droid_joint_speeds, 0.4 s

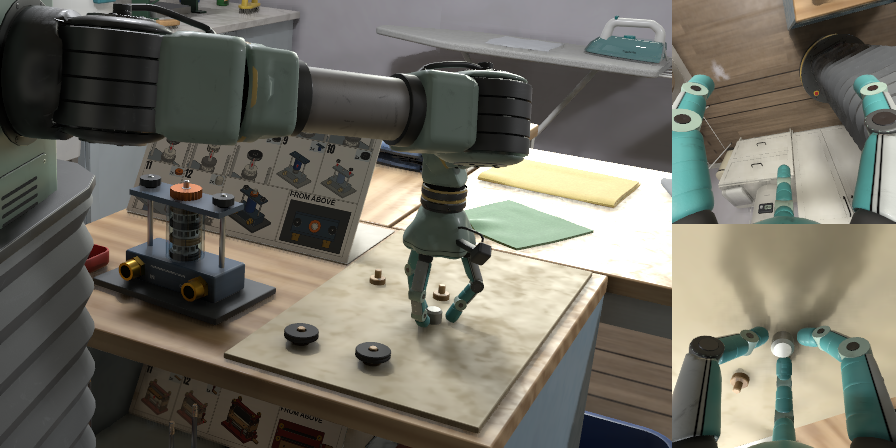R joints 78 62 -97 76 -116 84 72, 498 -490 882, 0 0 -100, -15 99 0, 33, tips 0 -27 146, 21 12 146, -20 12 146. L joints 112 59 -84 125 -113 130 -68, 360 274 1176, 0 0 -100, 0 -100 0, 142, tips 0 82 147, 71 -41 147, -71 -41 147. Torso joints 430. Base. Camera -762 -519 1429, 94 12 -33, 15 -99 7

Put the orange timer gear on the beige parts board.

[0.00, 0.00, 0.00, 0.00, 0.00, 0.00, 0.00, 0.79, 0.000, 0.011, -0.002, -0.014, -0.008, -0.004, 0.013, -0.009, -0.004, 0.00, 0.00, 0.00, 0.00, 0.00, 0.00, 0.00, 0.00, 0.000, 0.000, 0.000, 0.000, 0.000, 0.000, 0.000, 0.000, 0.000, 0.000, 0.000, 0.000, 0.000]
